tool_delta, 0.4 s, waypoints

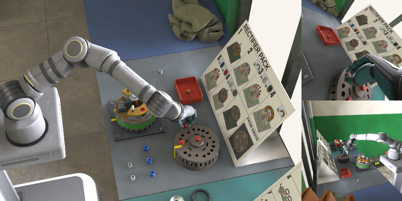R 90 1190 901, 0 100 0, 86 0 50, 8, tips 13 28 104, 20 49 106, 6 50 105. Base. Camera 1279, -2 76 65, 100 2 0

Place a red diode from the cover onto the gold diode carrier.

R529474471500500484492t501509497i499495499m499496498 B500500500
